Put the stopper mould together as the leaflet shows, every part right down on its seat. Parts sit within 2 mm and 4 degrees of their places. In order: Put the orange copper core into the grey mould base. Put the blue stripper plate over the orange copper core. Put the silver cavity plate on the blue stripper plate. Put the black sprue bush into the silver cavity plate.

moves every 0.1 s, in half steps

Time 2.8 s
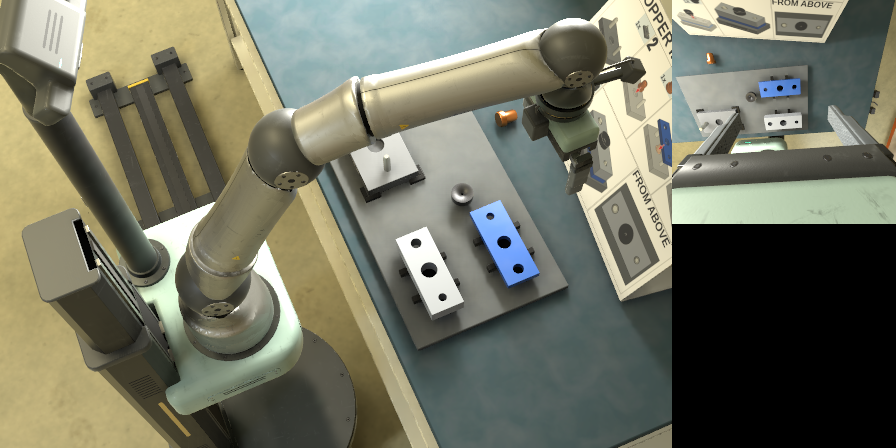C565 R546812419500600500538500407110e461783409

hold
R499508507
R498520518500500500490
R498536535
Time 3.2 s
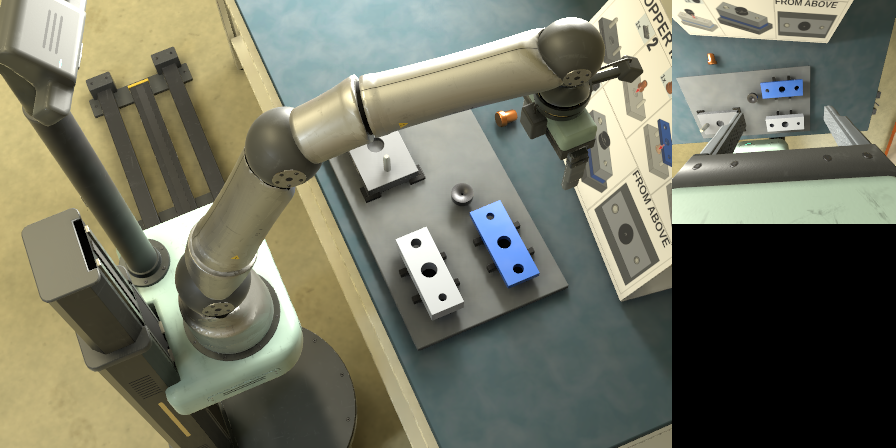C565 R546815422500600500538500407100e461783409

R498554552500500500486
R495566564
R494570568500500500486
R494572568
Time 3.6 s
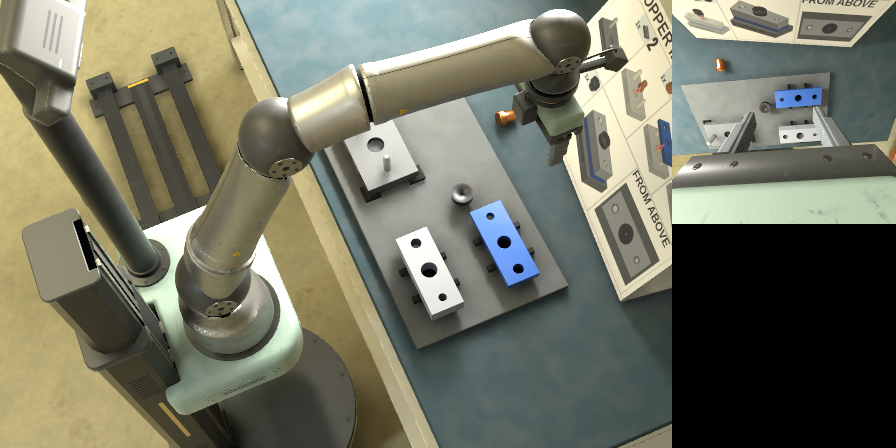C565 R545829436500600500538500407072e458782413

R495574569500500500487
R495572569
R495572569500498500491
R495572569
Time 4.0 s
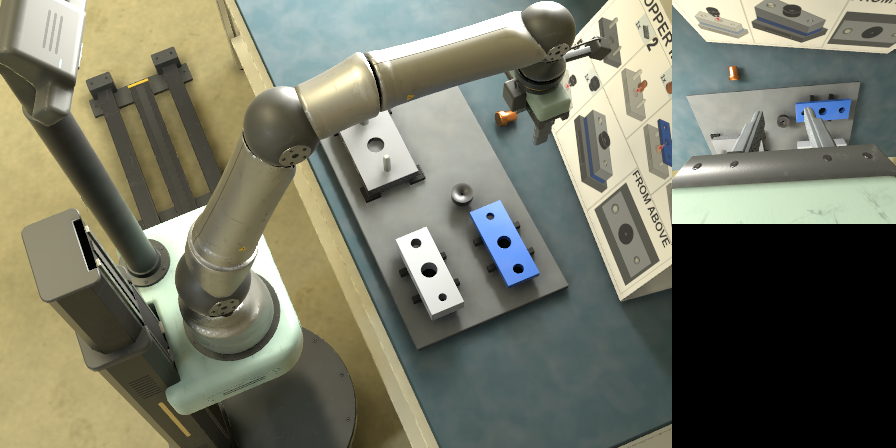C565 R544846451500600499539500408050e460783417

R495574569
R494574571501500499500
R495572569
R495572569
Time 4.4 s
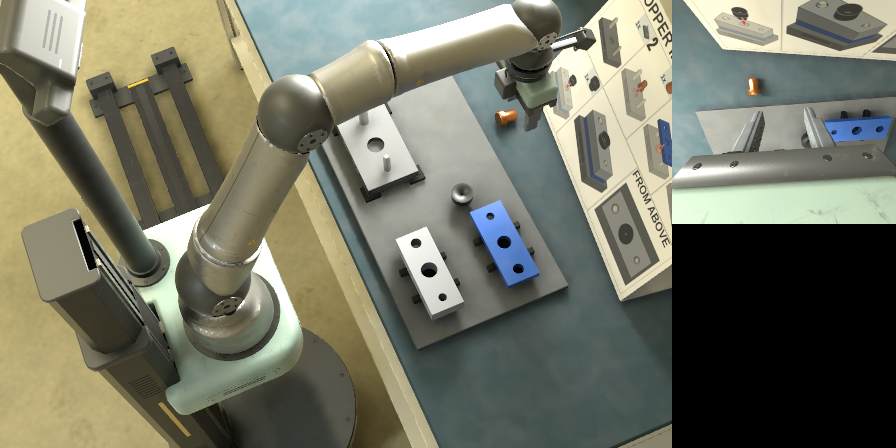C565 R543862466500600500539500408050e464787424

R495572569
R495568561
R497564551
R498552535
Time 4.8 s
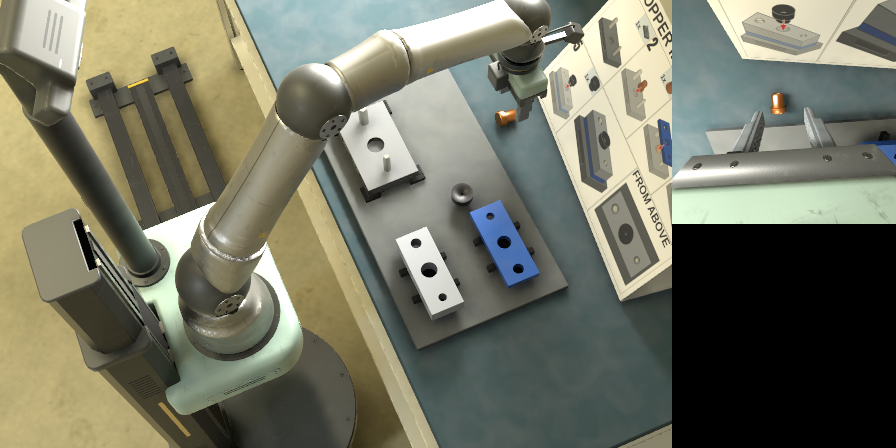C565 R542877479500600500539500408050e469792431

R498538518
R499522507
hold
hold
